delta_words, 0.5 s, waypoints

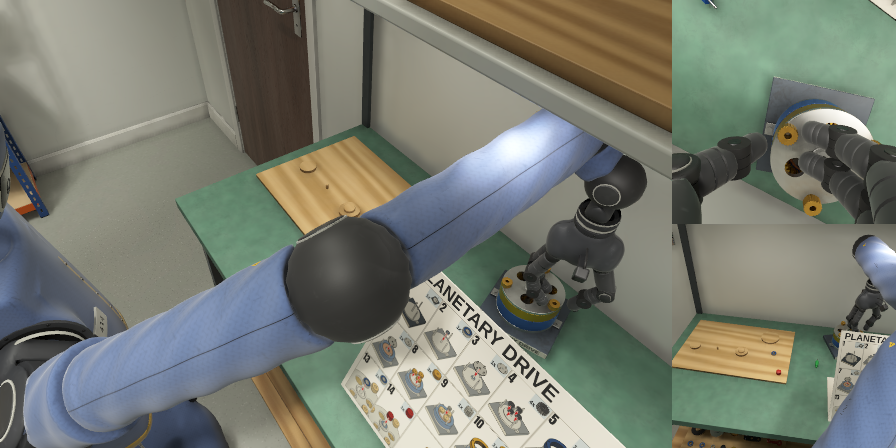R 382 727 537, 0 100 0, -88 0 48, 29, tips 0 -27 176, 15 25 178, -15 25 178. Base. Camera 844, -1 71 71, 100 2 0

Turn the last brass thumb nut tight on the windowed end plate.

R left 6 away 2 ccw 57 close 1t500500500i500500500m500500500 B500500500
